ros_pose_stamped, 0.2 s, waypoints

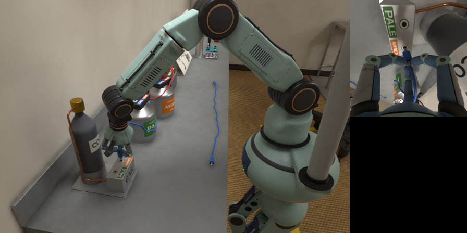R 556 150 945, 20 -25 -95, 84 -45 29, 13, tips 0 -15 132, 12 8 132, -12 7 133. Base. Camera 228 778 1516, 16 -83 -53, -98 -20 1
pose: {position: {x: 0.5558, y: 0.1501, z: 0.9447}, orientation: {x: 0.852, y: 0.497, z: 0.022, w: 0.159}}
gripper: {position: 0.0127}
thumb: {thumb_x: 0.0000, thumb_y: -0.0148, thumb_z: 0.1321}
index: {index_x: 0.0120, index_y: 0.0075, index_z: 0.1323}
middle: {middle_x: -0.0123, middle_y: 0.0069, middle_z: 0.1329}
base: {forward: 0.0000, left: 0.0000, turn_left: 0.000}

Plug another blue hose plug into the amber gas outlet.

pose: {position: {x: 0.5559, y: 0.1500, z: 0.9398}, orientation: {x: 0.852, y: 0.498, z: 0.022, w: 0.159}}
gripper: {position: 0.0000}
thumb: {thumb_x: 0.0000, thumb_y: -0.0048, thumb_z: 0.1259}
index: {index_x: -0.0020, index_y: -0.0015, index_z: 0.1212}
middle: {middle_x: 0.0027, middle_y: -0.0011, middle_z: 0.1208}
base: {forward: 0.0001, left: 0.0000, turn_left: 0.000}
